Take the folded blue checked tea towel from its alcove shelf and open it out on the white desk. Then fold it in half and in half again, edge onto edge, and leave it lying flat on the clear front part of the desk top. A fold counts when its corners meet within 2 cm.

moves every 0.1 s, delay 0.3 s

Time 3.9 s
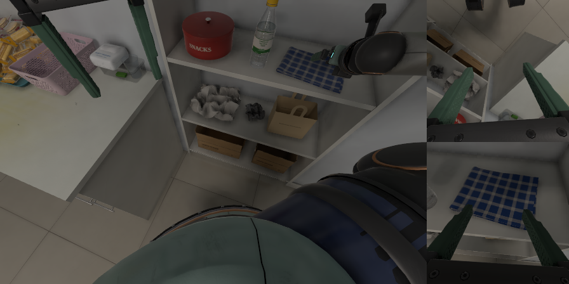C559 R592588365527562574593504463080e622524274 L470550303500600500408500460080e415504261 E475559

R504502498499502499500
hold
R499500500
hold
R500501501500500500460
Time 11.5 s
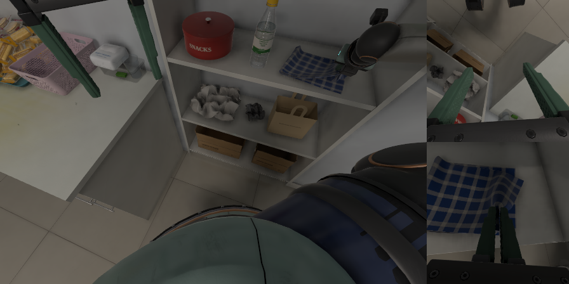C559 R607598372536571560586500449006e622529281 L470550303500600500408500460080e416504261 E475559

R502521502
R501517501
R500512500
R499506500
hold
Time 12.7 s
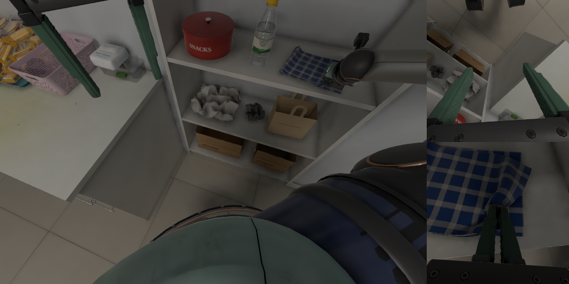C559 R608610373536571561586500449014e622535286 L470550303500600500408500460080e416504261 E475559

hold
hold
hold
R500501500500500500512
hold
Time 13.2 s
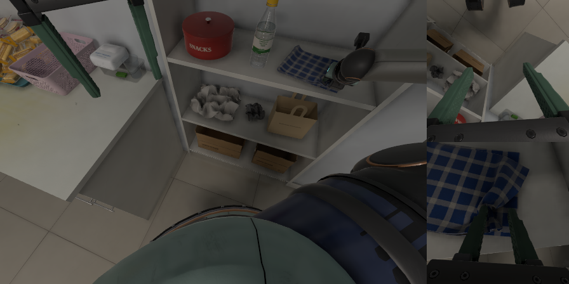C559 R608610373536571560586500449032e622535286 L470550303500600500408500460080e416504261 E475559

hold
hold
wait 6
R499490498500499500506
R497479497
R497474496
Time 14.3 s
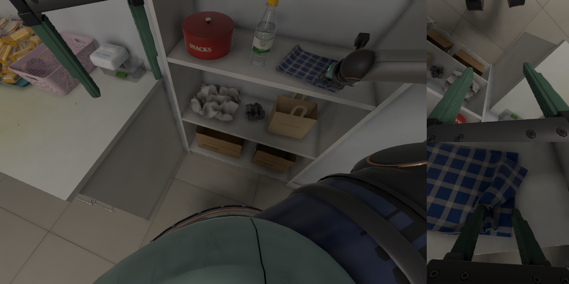C559 R608610373536571560586500449044e622535286 L470550303500600500408500460080e416504261 E475559

R498476496
R499486497
hold
hold
R500500501
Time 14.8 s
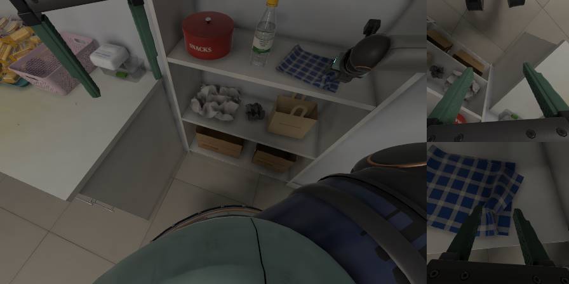C559 R606600371535571561586500449050e622529281 L470550303500600500408500460080e416504261 E475559

R499500501500501500497
R495502503
R491504505500501500497
R487506508
R483507510500501500497
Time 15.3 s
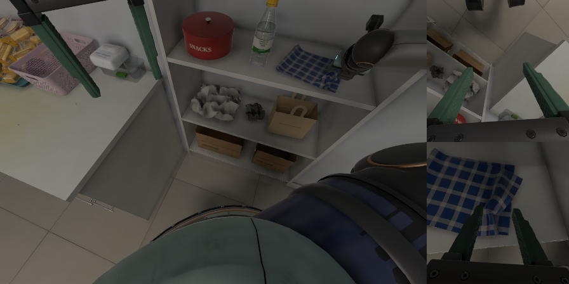C559 R605600372536571560586500449047e622530282 L470550303500600500408500460080e416504261 E475559

R481508510500502500500
R481509510500502500497
R483510510
R486511508501501500497
R491512505
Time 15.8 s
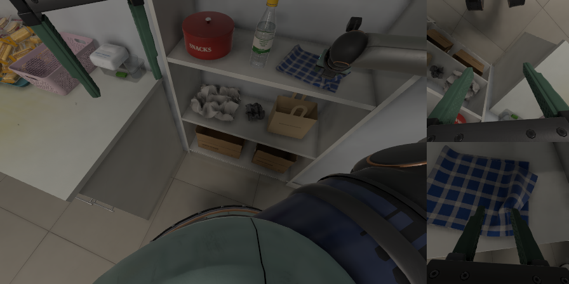C559 R596604377537572559585500447038e621544291 L470550303500600501408500460080e416504261 E475559

R497510502
R500506500
R500502499
hold
hold
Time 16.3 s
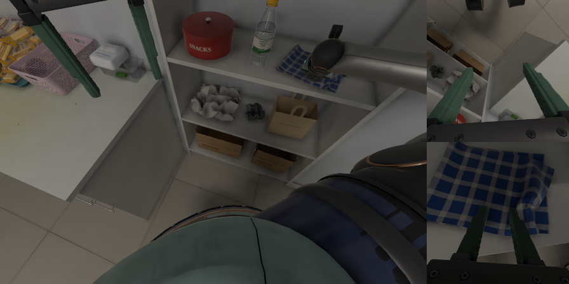C559 R592609379538571559584501446035e619551295 L470550303500600500408500460080e415504261 E475559

R500500500
hold
R500501500
hold
R500502500
hold
R500501500
R500501500
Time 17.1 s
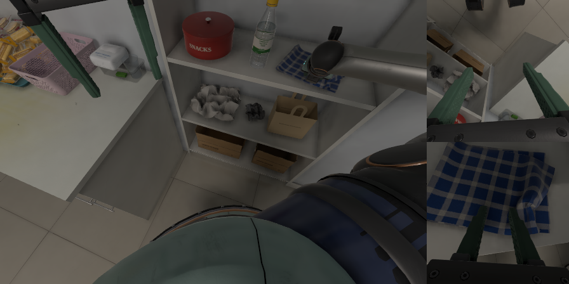C559 R592609379538571560584501446035e619551295 L470550303500600500408500460080e415504261 E475559

hold
R500501500
R500502500
hold
R500501500499500500497
R500501500
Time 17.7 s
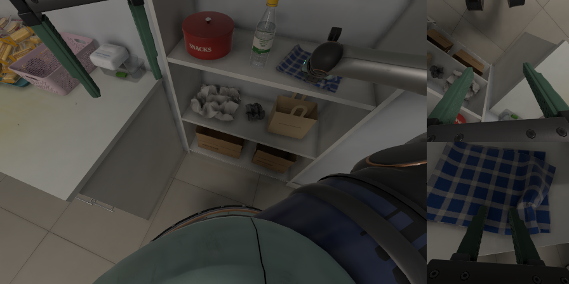C559 R592610379538571560584501446035e619552295 L470550303500600500408500460080e415504261 E475559

R500501500500500500500
R500502500
R500500500
hold
hold
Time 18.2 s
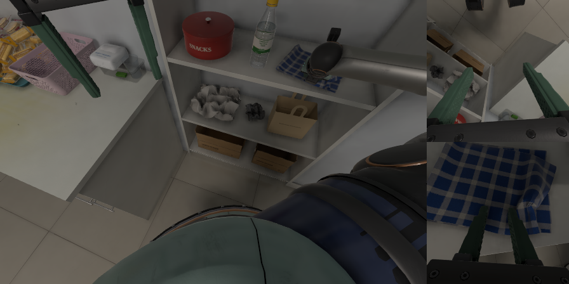C559 R592611379538571559584500446032e619552295 L470550303500600500408500460080e416504261 E475559

R500500500500500500503
hold
hold
R500500500500500500497
hold
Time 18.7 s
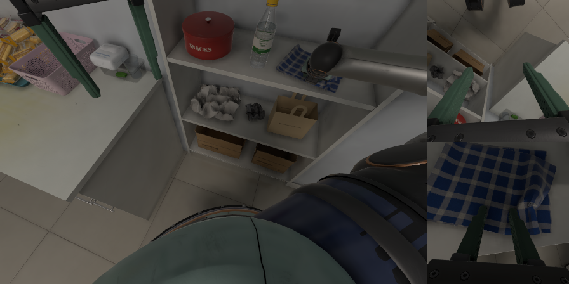C559 R592610379538571559584500446035e619552295 L470550303500600500408500460080e416504261 E475559

R500500500500500500497
hold
hold
R500500500500500500497
hold
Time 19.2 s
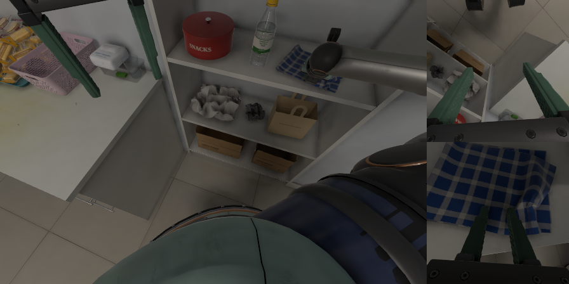C559 R592610379538571559584500446029e619552295 L470550303500600500408500460080e415504261 E475559

hold
hold
R500500500500500500497
hold
R500501500500500500497
hold
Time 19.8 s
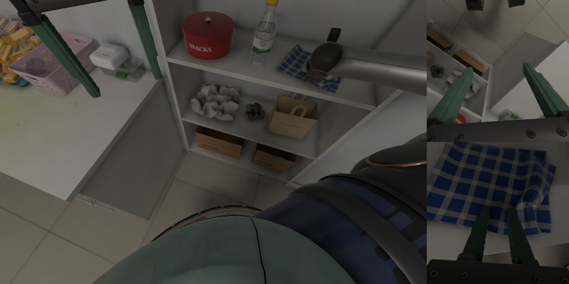C559 R592610379538571559584500446023e619552295 L470550303500600500408500460080e415504261 E475559

hold
R500500500
R500500500500500500497
hold
hold
hold
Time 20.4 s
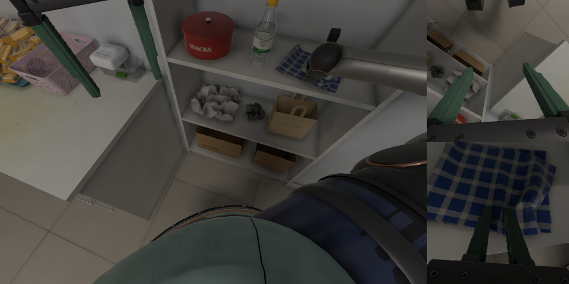C559 R592611379538571559584500446017e619552295 L470550303500600500408500460080e416504261 E475559

R500500500500500500497
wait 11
R500500500500500500497
R500500500500500500496
R500500500500500500508
R500501500500500500497
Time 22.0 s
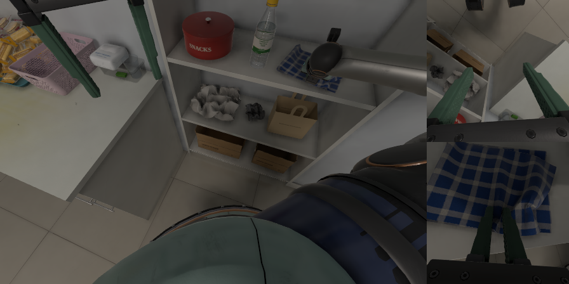C559 R592610379538571559584500446014e619552295 L470550303500600500408500460080e415504261 E475559

R500501500500500500497
hold
R500500500499500500497
hold
hold
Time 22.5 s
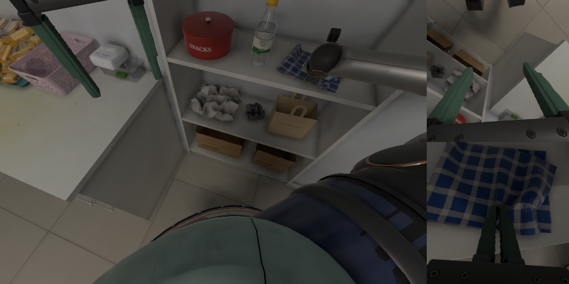C559 R592611379538571560584500446008e619552295 L470550303500600500408500460080e416504261 E475559

hold
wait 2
R499489499
R499478498501500500500
R498473497
R499476497500501499500
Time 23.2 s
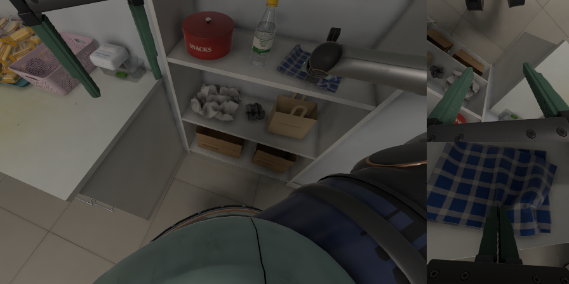C559 R592610379538572559584500446002e619551295 L470550303500600500408500460080e415504261 E475559

R499486498
hold
hold
hold
hold
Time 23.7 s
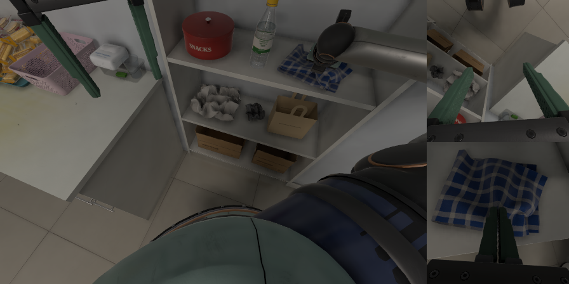C559 R591599378539571559584500446002e620549294 L470550303500600500408500460080e416504261 E475559

R500500500
hold
L500500500500500500470
R497496497499499501500 L497500501499498498500
R493491492498498502500 L492500502499496494500
R488485486497496502500 L487500503498493490500
R484480482496495502500 L483499503497491487500
R481478481495495502500 L482499505496490486500
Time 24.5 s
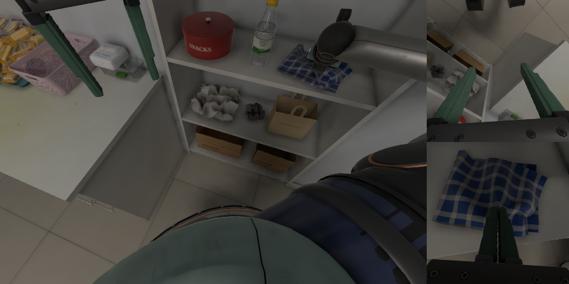C559 R591598377537572559584500446002e620547293 L470550304502600500409502458063e413505260 E475559

R477478481495495503500 L482499505497490486500
R474478482494494503500 L483499505497490486500
R471478482494494503500 L484499505496490486500
R470478483494495503500 L484500506496490486500
R470479484494495502500 L484500506497490486500
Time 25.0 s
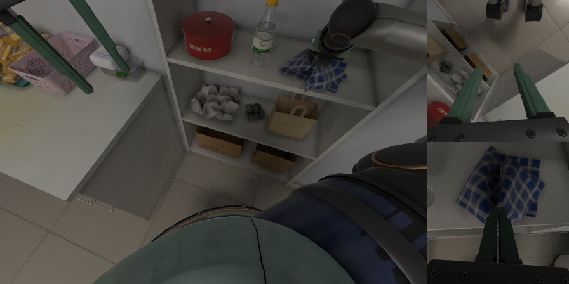C559 R580587367529578556589500455002e621545293 L460550306527596497421520443050e400514256 E475559

R472481486494495502500 L485499505497491487500
R476484489495496502500e482508523 L488499505497493489500
R480486491496496501500e489486515 L490500504498494491500
R480485491496496501500e493479512 L490500503498493491500
R478485490496496502500e492477512 L489500504498493491500
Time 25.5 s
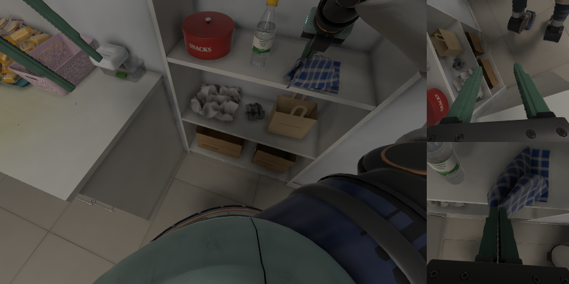C559 R564575359519585550594500465002e611557306 L452550309552586497439534428050e391522251 E475559

R477484491496496502500e490477511 L488499505498493490500e494505496
R472481492499495501500e486476513 L488499505497492489500e492509492
R463476492503493501500e480474516 L487499506497491487500
R455472493507490500500e474473518 L486500507497490486500
R452471494509489500500e468474519 L487499507497490486500
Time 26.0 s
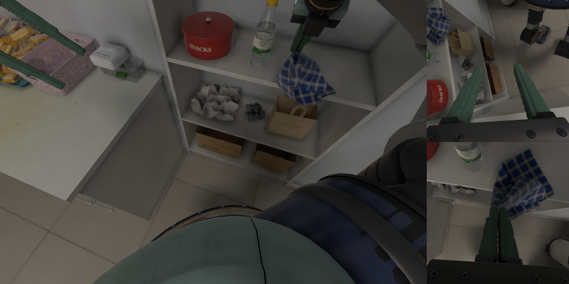C559 R553568354514588545596499472002e605545313 L446549311566575501456540420050e387528246 E475559

R450471496509489500500e467469515 L488499507497490486500
R451472498509489500500e469464508 L487499507497490486500
R451472498510489499500e470461503 L486499507496490486500
R450471497510489499500e470459498 L487499507496489486500
R454471498511489500500e475461492 L488500508497490486500
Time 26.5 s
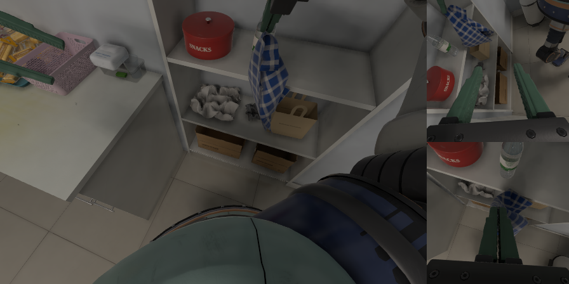C559 R528553351505581558599501490002e589528321 L439549315582556511483543411050e382536241 E475559

R459472500512490502500e480470491 L489500507497491487500
R464474501513490503500e483482495 L491499507497492488500
R468476501514490504500e487490498 L492499506498492489500
R471476502515491504500 L492500506498492490500
R473476502516491504500 L493500506497493490500
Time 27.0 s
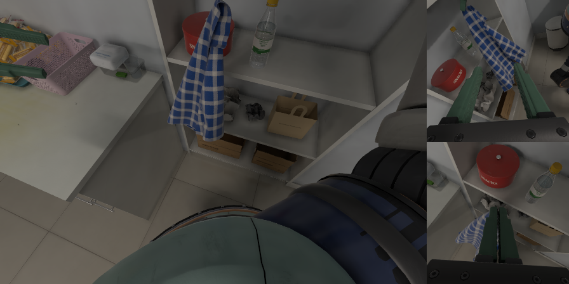C559 R503537351493567574600501509002e575510319 L433548319591534524510537408050e379543236 E475559

R472476501516491505500 L493500506497493490500
R473476501515491505500 L493500506498492490500
R473475501515491504500 L493500506498492489500
R472475502516491504500 L492499507498493489500
R473475503515492505500e491503504 L492499507497493490500
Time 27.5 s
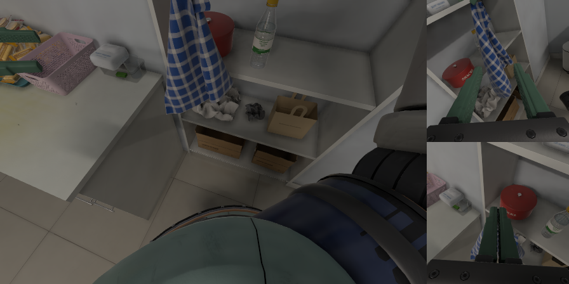C559 R488525352475543587596503526002e570507319 L429548323592518535530529409050e377548231 E475559

R475473503515492505500 L492500507497492490500
R477472504515491506500 L493500506498492489500
R478472505515491507500 L494499507498492489500
R479471507514492508500 L494500507497492489500
R479471507514492508500 L493500507497492489500
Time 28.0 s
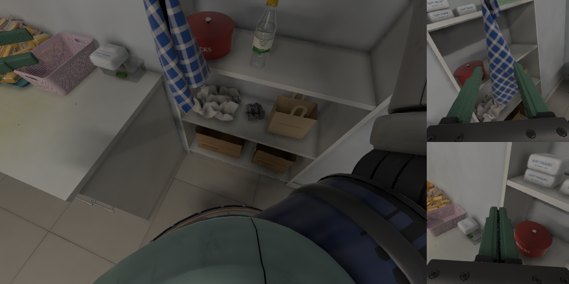C559 R473510354459515590591500542002e565508320 L425548326588502548547516413050e376552227 E475559

R482475506512493507500 L494500506498494491500
R487482505509495505500 L496500505499495493500
R493490503506497503500 L498500502499497496500
L499500500
R500499500
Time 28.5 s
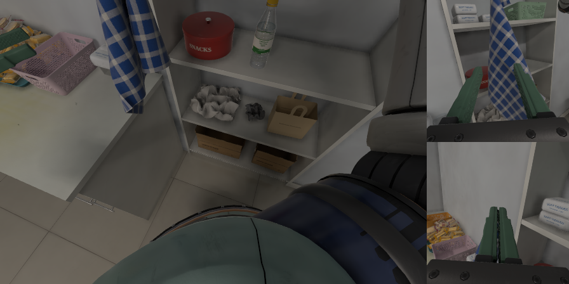C559 R462495358446487583584500554002e563511323 L421547330580488559560502420050e376556224 E475559

hold
hold
hold
hold
hold
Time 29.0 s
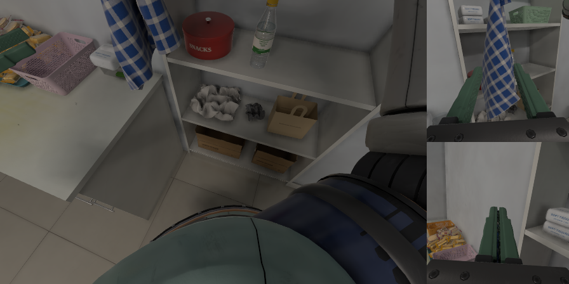C559 R461494358445483582583500556002e563511323 L421547330578487561561500421050e376556223 E475559

E505491
E518468
E537435
E553406
E561392
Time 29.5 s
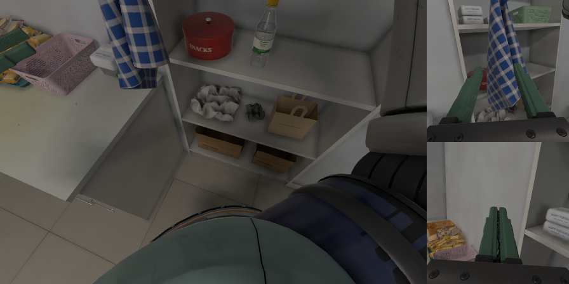C559 R461494358445483582583500556002e563511323 L421547330578487561561500421050e376556223 E476558

E557398
E543423
hold
hold
hold
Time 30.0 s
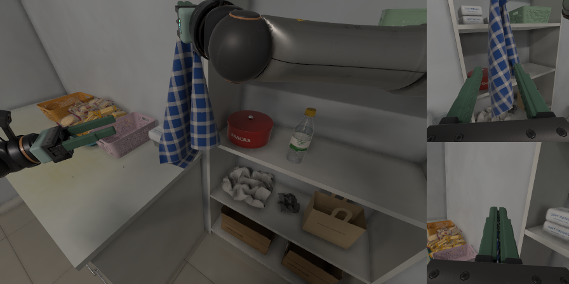C536 R487497359463483592593500537002e579515303 L442551340589487543543500410050e375560245 E492530

hold
hold
hold
hold
hold
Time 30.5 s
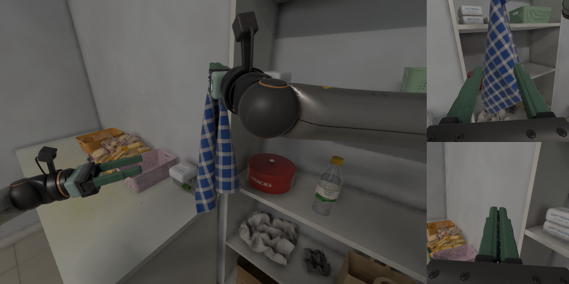C524 R503503358474483595596500527002e589520292 L456556344593487533533500406050e380565257 E495524

hold
hold
hold
hold
hold
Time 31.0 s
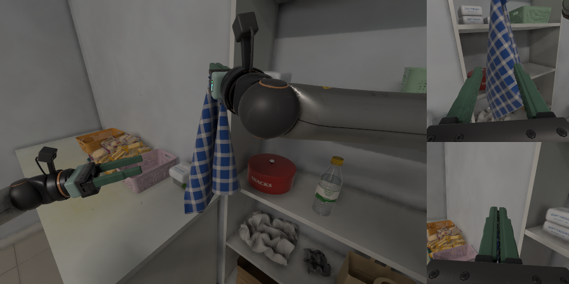C524 R503503358474483595596500527002e589520292 L456556344593487533533500406050e380565257 E495524

hold
hold
hold
hold
hold
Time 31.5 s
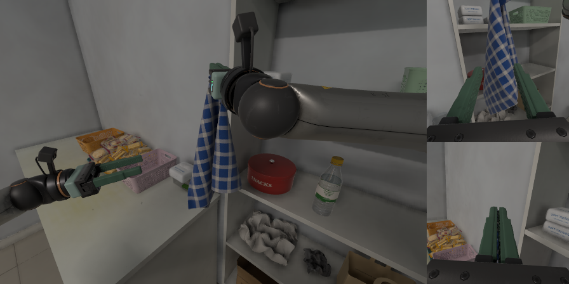C524 R503503358474483595596500527002e589520292 L456556344593487533533500406050e380565257 E495524

hold
hold
hold
hold
hold
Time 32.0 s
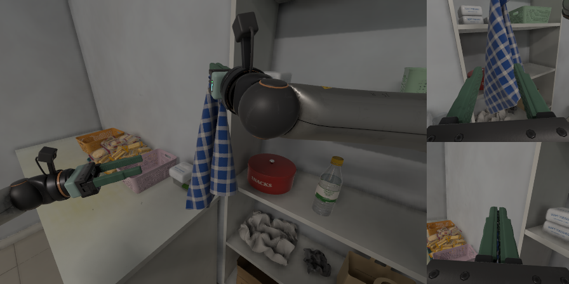C524 R503503358474483595596500527002e589520292 L456556344593487533533500406050e380565257 E495524

hold
hold
hold
hold
hold
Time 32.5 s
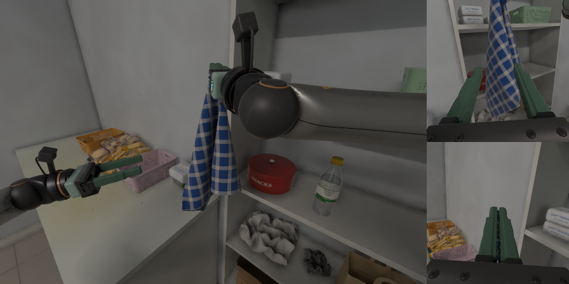C524 R503503358474483595596500527002e589520292 L456556344593487533533500406050e380565257 E495524

hold
hold
hold
hold
hold
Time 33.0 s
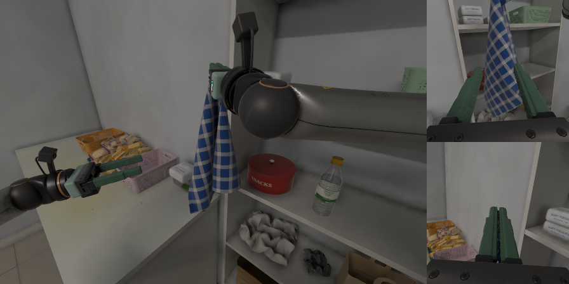C524 R503503358474483595596500527002e589520292 L456556344593487533533500406050e380565257 E495524

hold
hold
hold
hold
hold
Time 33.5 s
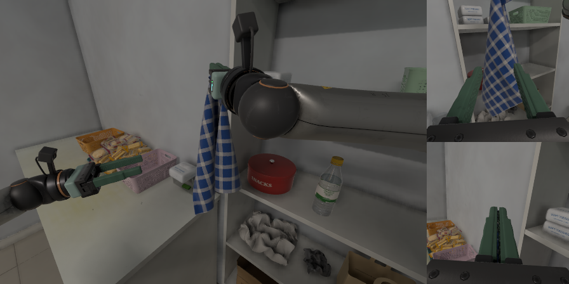C524 R503503358474483595596500527002e589520292 L456556344593487533533500406050e380565257 E495524

hold
hold
hold
hold
hold
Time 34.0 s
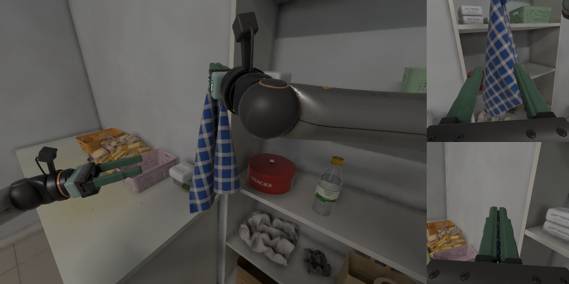C524 R503503358474483595596500527002e589520292 L456556344593487533533500406050e380565257 E495524

hold
hold
hold
hold
hold
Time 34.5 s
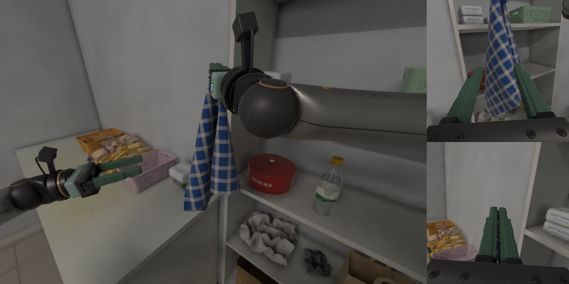C524 R503503358474483595596500527002e589520292 L456556344593487533533500406050e380565257 E495524

hold
hold
hold
hold
hold
